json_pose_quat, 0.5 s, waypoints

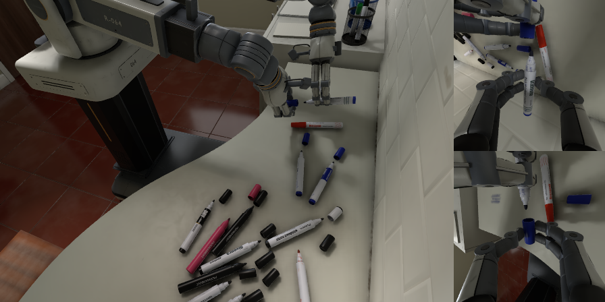R 566 -98 74, 23 53 -82, 14 -85 -51, 13, tips 0 -15 144, 12 15 146, -12 16 146. L 649 -86 93, 22 -53 -82, 13 85 -51, 12, tips 0 15 145, 12 -14 146, -12 -14 146. Camera 657 -664 536, -31 58 -75, 93 36 -10
{"right": {"position": [0.566, -0.098, 0.074], "rotation": [0.274, -0.952, -0.038, -0.130], "gripper": 0.013, "thumb": [0.000, -0.015, 0.144], "index": [0.012, 0.015, 0.146], "middle": [-0.012, 0.016, 0.146]}, "left": {"position": [0.649, -0.086, 0.093], "rotation": [0.125, 0.030, 0.954, -0.271], "gripper": 0.012, "thumb": [0.000, 0.015, 0.145], "index": [0.012, -0.014, 0.146], "middle": [-0.012, -0.014, 0.146]}}

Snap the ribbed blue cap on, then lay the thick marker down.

{"right": {"position": [0.578, -0.093, 0.075], "rotation": [0.275, -0.955, -0.024, -0.105], "gripper": 0.000, "thumb": [0.000, 0.016, 0.126], "index": [0.012, -0.013, 0.132], "middle": [-0.012, -0.012, 0.132]}, "left": {"gripper": 0.000, "thumb": [0.000, -0.017, 0.125], "index": [0.012, 0.013, 0.132], "middle": [-0.012, 0.013, 0.132]}}
